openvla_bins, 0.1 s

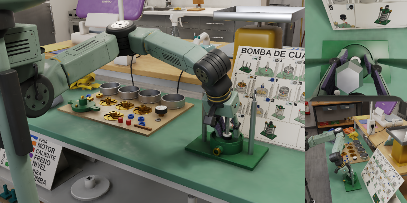R 220 84 949, 31 68 66, 80 19 -57, 39. Base. Camera 495, -4 -93 -36

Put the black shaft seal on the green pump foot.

128 128 128 128 128 128 82 128 128 128
